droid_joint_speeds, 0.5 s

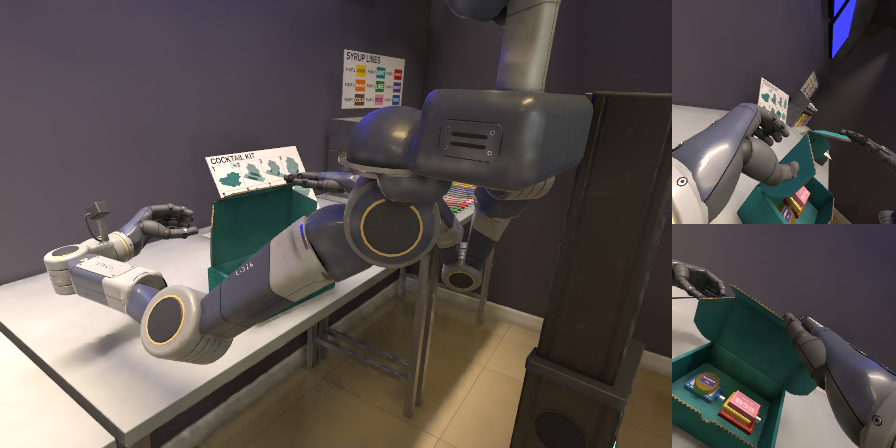R joints 32 32 -59 131 4 -81 34, 475 -64 1092, 48 22 -85, 85 14 52, 26, tips 56 104 74, 26 143 97, 4 146 109, -18 145 98, -40 123 85. L joints 35 59 -44 36 -47 85 157, 604 174 1083, -33 -94 -12, -88 35 -32, 39, tips 15 -20 124, 21 -74 125, 4 -74 125, -12 -74 122, -27 -76 109. Torso joints 610. Base. Camera -174 609 1368, 62 -72 -31, -75 -66 4

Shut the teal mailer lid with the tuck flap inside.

[0.60, 0.03, 0.46, -0.29, 1.48, 0.24, -0.63, 0.69, 0.000, 0.000, 0.000, 0.000, 0.000, 0.000, 0.001, 0.011, -0.010, 0.000, 0.000, 0.000, 0.000, 0.000, 0.000, 0.00, 0.00, 0.00, 0.00, 0.00, 0.00, 0.00, 0.59, 0.000, 0.000, 0.000, 0.000, 0.000, 0.000, 0.000, 0.000, 0.000, 0.000, 0.000, 0.000, 0.000, 0.000, 0.000, 0.000, 0.000, 0.000, 0.000]
